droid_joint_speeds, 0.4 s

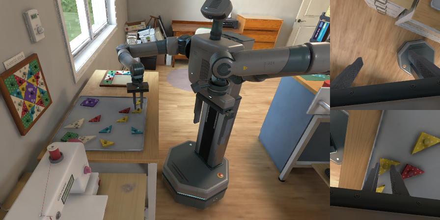R joints 76 40 -85 127 -102 93 15, 465 -157 882, 0 -1 -100, 95 -32 0, 28. L joints -13 119 20 120 117 -80 36, 440 435 1118, 0 0 -100, 0 -100 0, 128. Torso joints 700. Base. Camera 897 840 1594, -45 -70 -56, -86 51 5

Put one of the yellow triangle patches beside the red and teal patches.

[-0.03, 0.00, -0.02, -0.01, -0.04, -0.02, -0.01, 0.78, 0.00, 0.00, 0.00, 0.00, 0.00, 0.00, 0.00, 0.00, 0.000, 0.000, 0.000, 0.000]
